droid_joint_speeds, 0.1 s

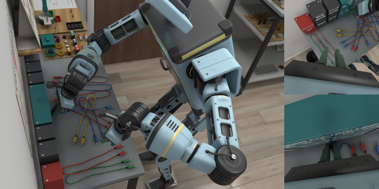R joints 86 6 -68 79 27 -87 63, 614 5 42, 50 -1 -87, -1 -100 0, 11. L joints 100 75 -68 127 84 -67 10, 469 277 182, 37 -33 -87, -67 -74 0, 23. Torso joints 387. Base. Camera 668 898 1110, -32 -62 -72, -94 33 13

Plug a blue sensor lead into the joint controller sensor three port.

[0.00, 0.00, -0.02, -0.02, -0.03, 0.02, -0.01, 1.00, 0.00, -0.01, 0.00, -0.02, 0.00, 0.00, -0.01, 0.79, 0.000, 0.000, 0.000, 0.00]
